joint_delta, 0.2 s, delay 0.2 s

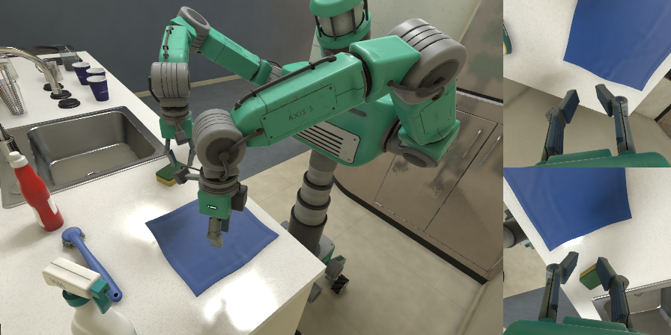R joints 124 20 63 87 -57 -80 1, 530 -124 1072, -1 0 -100, 82 -57 -1, 29. L joints 136 -2 25 72 -18 -67 -29, 591 133 1065, 0 1 -100, -82 -57 0, 29. Torso joints 298. Base. Camera 794 414 1485, -56 -58 -59, -75 66 6

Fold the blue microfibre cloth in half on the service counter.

R385416525305448486201494 L392487543389438487297495 B500500500
